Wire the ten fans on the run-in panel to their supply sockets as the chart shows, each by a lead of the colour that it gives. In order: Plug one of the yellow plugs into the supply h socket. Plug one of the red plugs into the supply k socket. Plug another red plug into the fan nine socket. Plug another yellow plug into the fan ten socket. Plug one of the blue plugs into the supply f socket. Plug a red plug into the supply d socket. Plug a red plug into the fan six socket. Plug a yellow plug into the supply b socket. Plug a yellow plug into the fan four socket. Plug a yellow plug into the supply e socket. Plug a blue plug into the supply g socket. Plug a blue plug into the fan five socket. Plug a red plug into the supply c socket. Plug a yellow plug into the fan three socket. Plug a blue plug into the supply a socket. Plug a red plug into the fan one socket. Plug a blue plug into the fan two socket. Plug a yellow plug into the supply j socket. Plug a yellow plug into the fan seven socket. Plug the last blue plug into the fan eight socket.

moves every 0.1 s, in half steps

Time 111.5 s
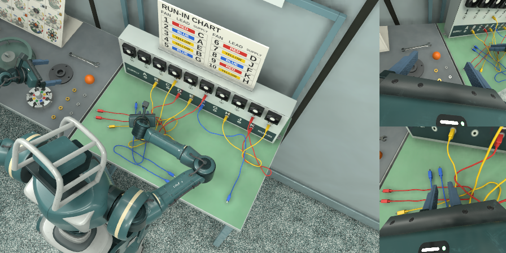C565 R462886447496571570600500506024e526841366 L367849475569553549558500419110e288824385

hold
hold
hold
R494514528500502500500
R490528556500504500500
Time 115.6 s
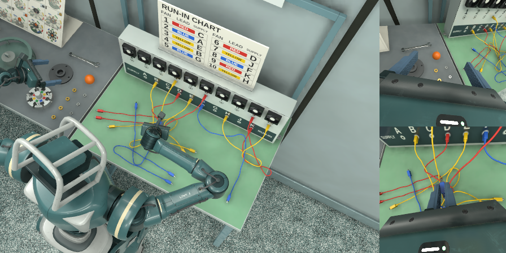C565 R484874427513574566598501480011e538834347 L367849475569553549558500419110e288824385

R606494482500516500500e526486418
R610498502500516500500
R610500522502516498500
R610504534504516498500
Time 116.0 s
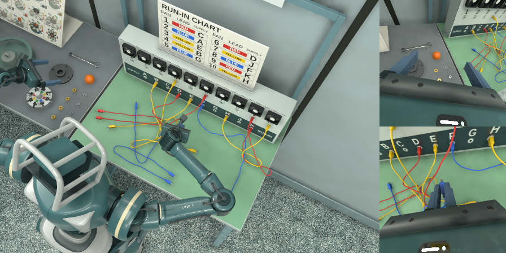C565 R507874427521574564595501469011e542833332 L366849475569553549558500419110e288825385

R608512542504516498500
R604520546504516498500e500504500
R594530550504514498500
R580540552504512498500
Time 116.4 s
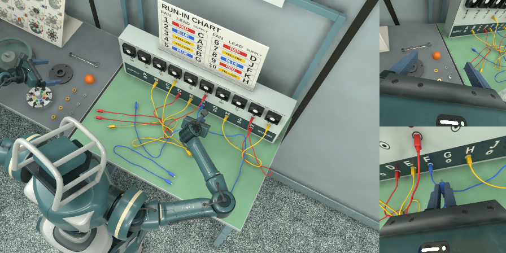C565 R530878437529572563591501458011e542834332 L367849475569553549558500419110e288824385

R560546550502508498500
R540542544
R524534532
R512524522
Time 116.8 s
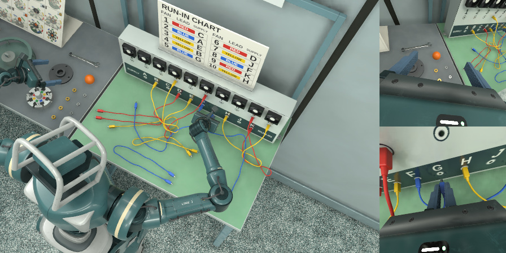C565 R540887446531571563589500455011e540838339 L367849475569553549558500419110e288824385

R506512512
hold
hold
R498500500
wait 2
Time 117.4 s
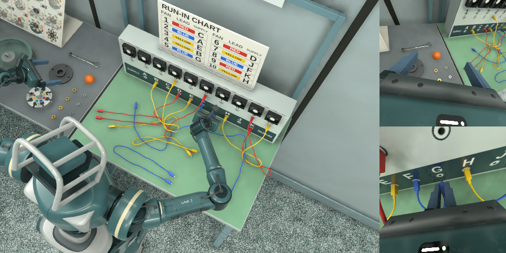C565 R540888448531571563589500455011e540839340 L367849475569553549558500419110e288824385

R498500500
hold
R498500500
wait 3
R502500506
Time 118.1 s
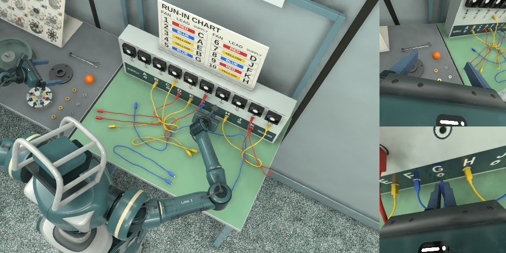C565 R540888448531571563589500455011e540839340 L367849475569553549558500419110e288824385

R506500512
R508500516
R508500516
R508500516
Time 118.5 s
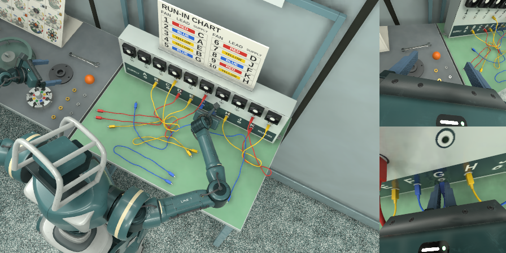C565 R541888451531571563589500455011e539839343 L367849474569553549558500419110e288824385

R508502516
R508502516
R508502516e496498514
R506502514e498492508
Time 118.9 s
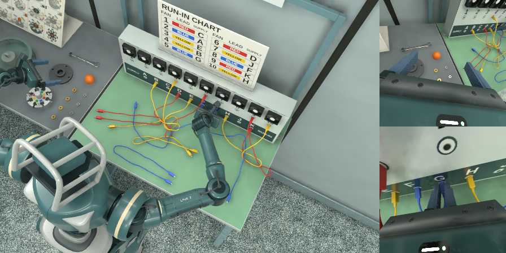C565 R542888452531572562589500455011e539839344 L366849474569553549558500419110e288824385

Re498498506
R502502504
R500502500
R498502500502500500500
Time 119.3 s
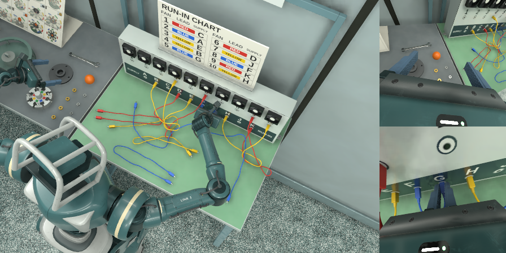C565 R542888452532571563589500455011e539839344 L367849475569553549558500419110e288824385

hold
hold
R498502500500500500514
R498502500500500500513
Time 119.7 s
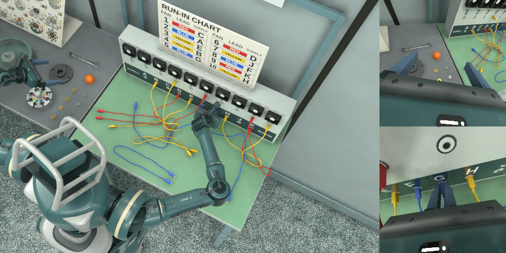C565 R542888452532571563589501455015e539839344 L367849475569553549558500419110e288824385

hold
hold
R500498498
R496488492
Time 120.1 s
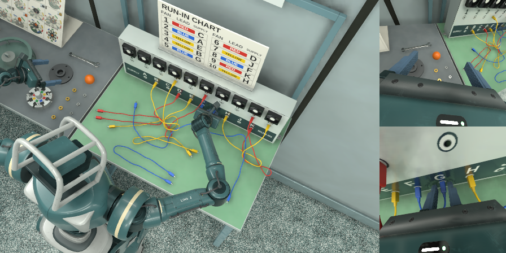C565 R542888452532571563589501455024e539839344 L367849475569553549558500419110e288824385

R490476482
R480458468
R468444456
R454436450
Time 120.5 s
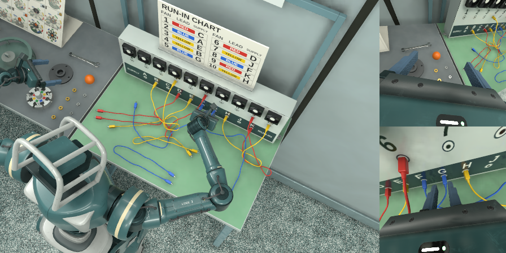C565 R536878444532570563589501455024e541836339 L367849475569553549558500419110e288824385

R442434448498498500500e510470468
R426442454498492502500e504470484
R412454464496488502500
R400468476496488502500
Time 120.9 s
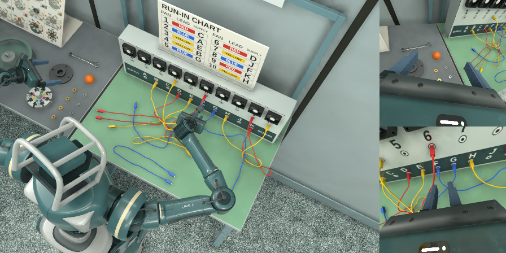C565 R520867435528572564592501460024e542831334 L367849475569553549558500419110e288824385

R392480488496486502500
R390494500496486502500
R392504510496486502500e480496568
R392516514498486500500e474498572
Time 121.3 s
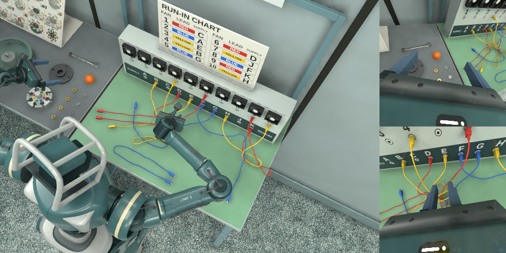C565 R496866436520573565595501470024e539830345 L367849475569553549558500419110e288824385

R392522516500486500500e466504574
R396530518500488500500
R400534520502486500500
R400536524504486500500
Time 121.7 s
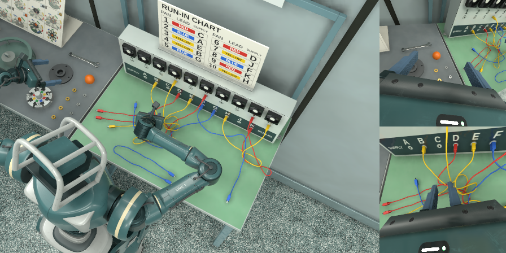C565 R476871439515573567598500478024e531832361 L367849475569553549558500419110e288824385

R398538526504486500500
R400540528504486500500e442522566
R408542528502488500500
R426544526502490500500
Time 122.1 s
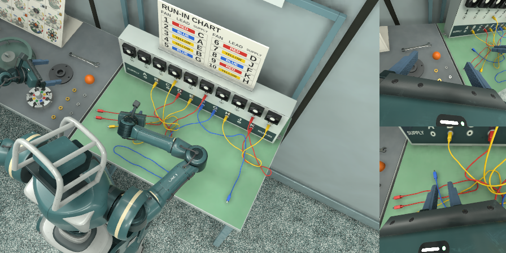C565 R453881445508571570599500488024e519837375 L367849475569553549558500419110e288824385

R448544522502492500500
R474528512
hold
hold
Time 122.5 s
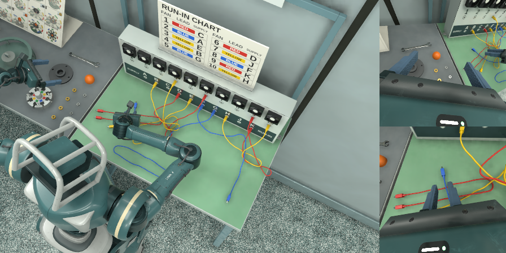C565 R448886448506571570600500491024e513842379 L367849475569553549558500419110e288824385

hold
hold
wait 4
R504512526
R508526550
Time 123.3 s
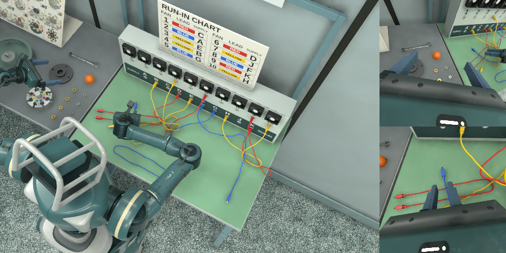C565 R448886448506571570600501491024e513842379 L367849475569553549558500419110e288824385

R508538558498500500500
R508540554
R506540542e482512510
R504536530
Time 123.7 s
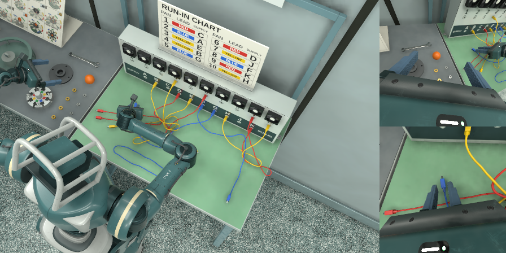C565 R450895461506571570600500491024e509846381 L367849475569553549558500419110e288824385

R502524518
R502516508
R502508504
hold
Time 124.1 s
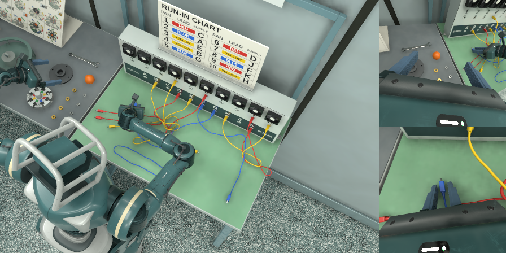C565 R451899463506571570600500491024e508847382 L367849475569553549558500419110e288824385

R500502500500500500476
hold
hold
hold
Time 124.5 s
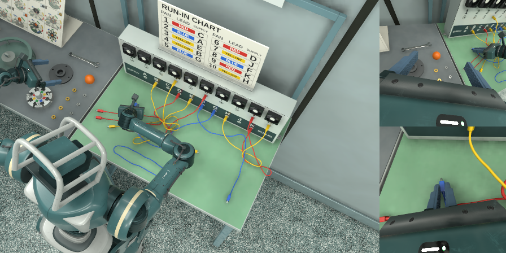C565 R450899463506571570600501491011e508847382 L367849475569553549558500419110e288824385

hold
hold
R500488498
R502472496
R508448488500504500500
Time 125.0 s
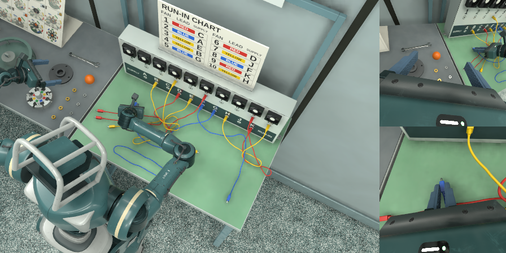C565 R451896463506571570600500491011e508846382 L367849475569553549558500419110e288824385

R518432480500506500500
R530424470500510500500
R544424460500514500500e538454478
R558432452500516500500
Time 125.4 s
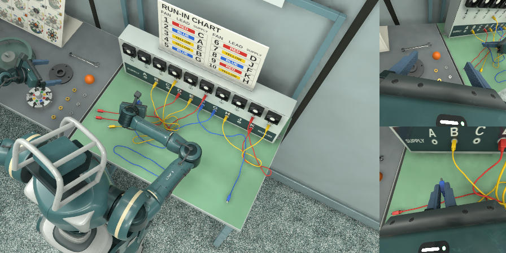C565 R457881457511571569599501484011e515838379 L367849475569553549558500419110e288824385

R570440450500516500500
R582452454500516500500
R590458464500516500500
R598464478500516500500
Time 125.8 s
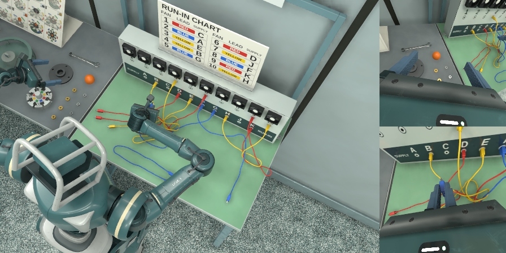C565 R474870447519571568596501472011e526832368 L367849475569553549558500419110e288824385

R604470492500518498500e542476446
R602476508500518500500
R598484524500516500500
R588492538500514500500
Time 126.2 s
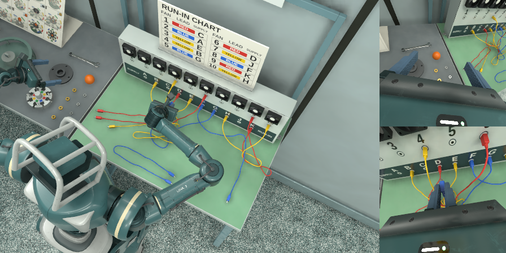C565 R495865448527571565592501461011e533829358 L367849475569553549558500419110e288824385

R578498546500512498500
R558500548500508498500
R540500546500504500500
R524502536
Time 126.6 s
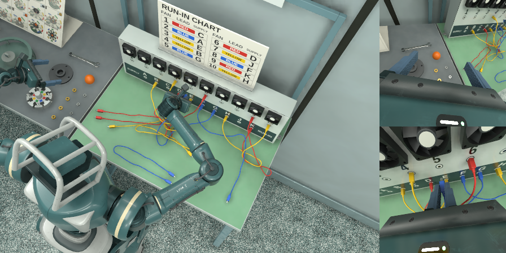C565 R509864458531571563589500455011e532830360 L367849475569553549558500419110e288824385

R514502526
R506502514
R502500504
hold
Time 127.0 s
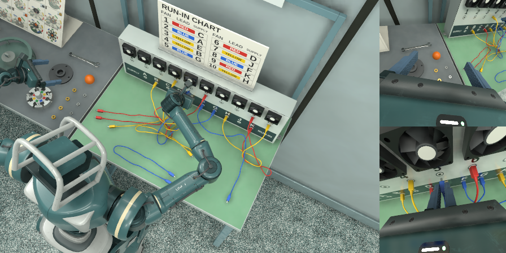C565 R511865462531571563589501455011e531830362 L367849475569553549558500419110e288824385

hold
R500498506
R502496512
R502498516502500500500
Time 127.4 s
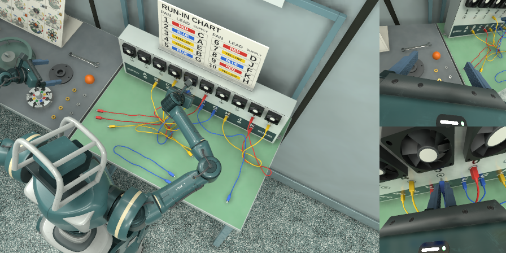C565 R511864463531571563589501455011e530830363 L367849475569553549558500419110e288824385

R506500516
R508502516
R508500516500500500500
R508500518
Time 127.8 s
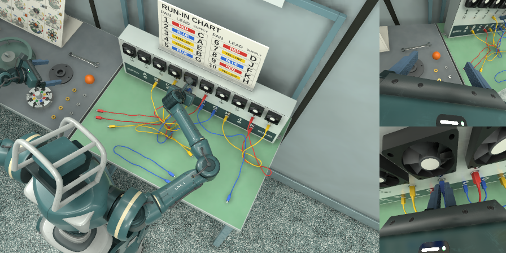C565 R512864465532571563589501454011e529830364 L367849474569553549558500419110e288824385

R508500518
hold
R504500510
R502500504
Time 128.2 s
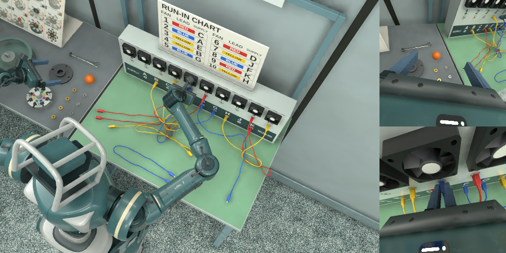C565 R513864466532571562589500454011e528830365 L367849474569553549558500419110e288824385

R500500498
R498498498
hold
hold
R498498498500500500514
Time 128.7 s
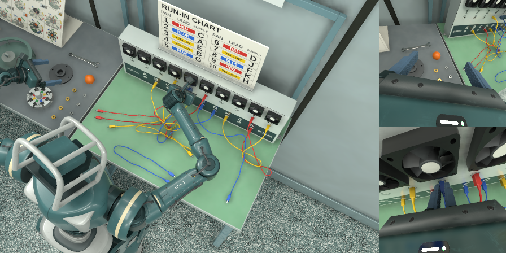C565 R513864466532571563589501454011e529830364 L367849475569553549558500419110e288824385

R498498498500500500513
hold
hold
R498498496
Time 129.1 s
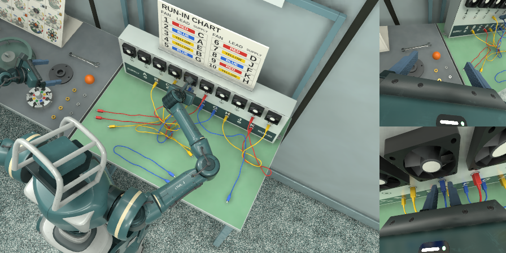C565 R512864466532571563589501454024e529830364 L367849475569553549558500419110e288824385

R492488490
R476480480500494500500e508484488
R452476472498484500500
R436482472494472502500
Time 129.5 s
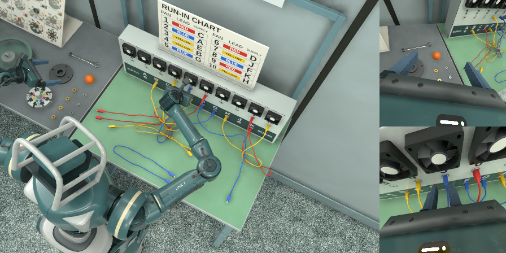C565 R507860462529571565591500459024e530827362 L367849475569553549558500419110e288823385

R426494478492458504500
R424506484488450504500
R422514486486448502500
R420516490486448500500
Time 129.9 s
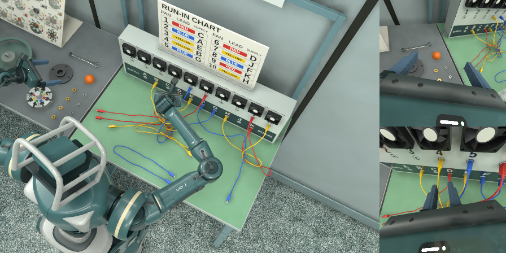C565 R490861458505576564600500492024e531827361 L367849475569553549558500419110e288823385

R422518492486448500500
R422520496488448500500
R422524496490448498500
R420524496494448498500
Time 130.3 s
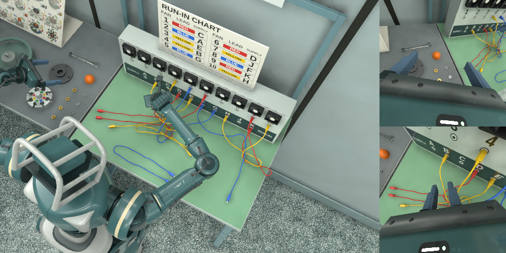C565 R473865456482582555595500531024e527829366 L367849475569553549558500419110e288823385

R424522496498448500500
R424522496500446502500
R426524496504446504500
R424526494506446506500
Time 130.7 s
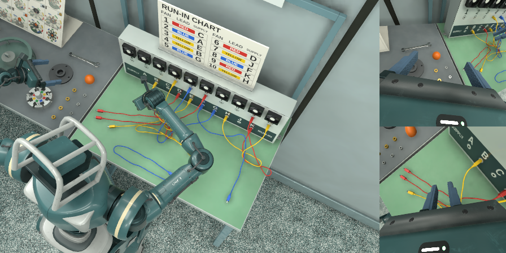C565 R457870455462582543576501565024e523834372 L367849475569553549558500419110e288823385

R426526496508448508500
R428528496508448510500
R430530494508448512500
R430532494508448512500
